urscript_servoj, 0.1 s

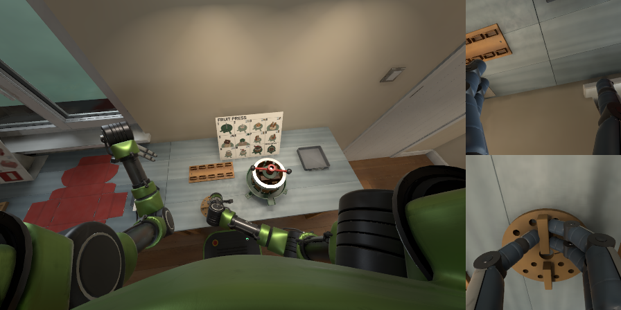R joints -61 -9 92 -43 -64 -107, 322 58 30, 9 1 -100, -100 -3 -9, 7, tips 0 -12 145, 12 13 146, -12 13 146. L joints 18 13 118 -25 -96 -135, 528 399 316, 16 -6 -99, 34 94 0, 126, tips 0 75 146, 12 -74 147, -12 -74 146. Torso joints 740. Base. Head -6 59. Camera 100 -5 950, 51 -5 -86, -10 -99 0
servoj([-1.0701, -0.1593, 1.6074, -0.7498, -1.1106, -1.8690]) # right
rq_move(240) # right
set_thumb([0.000, -0.012, 0.145]) # right
set_index([0.012, 0.013, 0.146]) # right
set_middle([-0.012, 0.013, 0.146]) # right
servoj([0.3112, 0.2240, 2.0508, -0.4434, -1.6777, -2.3557]) # left
rq_move(0) # left
set_thumb([0.000, 0.075, 0.146]) # left
set_index([0.012, -0.074, 0.147]) # left
set_middle([-0.012, -0.074, 0.146]) # left
set_torso([0.740])
set_base([0.000, 0.000, 0.0000])
set_head([-0.1008, 1.0289])

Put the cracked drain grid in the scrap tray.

servoj([-1.0723, -0.1670, 1.6610, -0.7363, -1.1454, -1.9012]) # right
rq_move(255) # right
set_thumb([0.000, 0.013, 0.132]) # right
set_index([0.012, -0.005, 0.137]) # right
set_middle([-0.012, -0.006, 0.137]) # right
set_index([0.012, -0.073, 0.147]) # left
set_base([0.000, 0.000, 0.0001])
